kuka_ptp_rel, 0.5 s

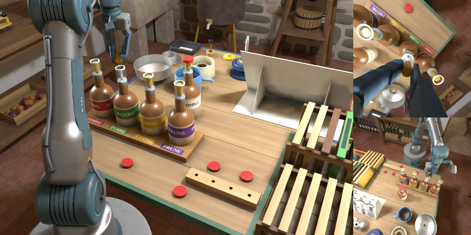R joints -1 24 79 4 76 6, 610 26 314, 1 6 -100, 11 99 6, 21. Torso joints 89. Base. Camera -410 -293 829, 79 9 -61, 8 -100 -4

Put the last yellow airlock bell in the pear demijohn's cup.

PTP_REL {A1 0.08, A2 -0.65, A3 3.89, A4 0.05, A5 -3.22, A6 -0.28}
GRIP(13.6)
